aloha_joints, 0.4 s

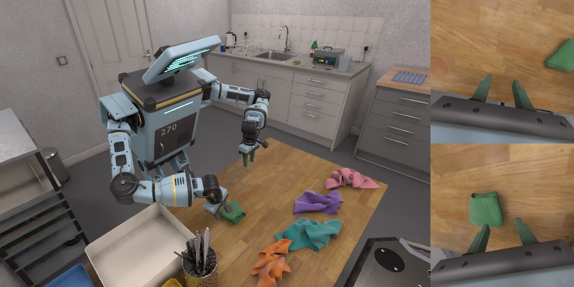R joints 84 31 -80 89 80 -73 47, 498 -97 830, -5 30 -95, 13 -95 -30, 55. L joints 94 47 -86 117 76 -88 69, 421 199 897, 0 0 -100, 0 -100 0, 45. Torso joints 456. Base. Camera 1008 -601 1651, -61 58 -54, 71 70 -4
[1.632, 0.823, -1.495, 2.035, 1.324, -1.533, 1.205, 0.41, 1.469, 0.546, -1.403, 1.555, 1.397, -1.265, 0.815, 0.50, 0.456, 0.000, 0.000, 0.000]

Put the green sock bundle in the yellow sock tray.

[1.630, 0.823, -1.496, 2.034, 1.324, -1.531, 1.204, 0.41, 1.391, 0.462, -1.414, 1.423, 1.362, -1.154, 0.783, 0.50, 0.456, 0.000, 0.000, 0.000]
